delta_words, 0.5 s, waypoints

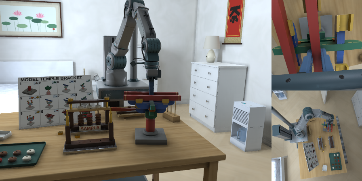R 77 227 1052, 1 100 0, -1 0 100, 17. Base. Camera 1217, 0 20 98, 100 -1 0

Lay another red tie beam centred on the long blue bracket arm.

R down 4 tipaway 0 open 17 B500500500
